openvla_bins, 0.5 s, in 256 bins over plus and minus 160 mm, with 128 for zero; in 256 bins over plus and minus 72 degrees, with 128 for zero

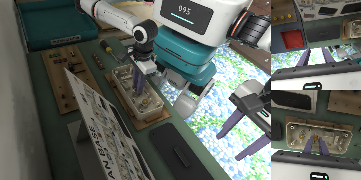R 9 -7 737, -9 67 74, -47 -68 56, 25. L 237 135 439, -9 67 74, -47 -68 56, 50. Base. Camera 583, 9 -67 -74

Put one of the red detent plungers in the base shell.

127 128 129 128 128 128 60 128 128 128 128 128 128 99 128 128 128
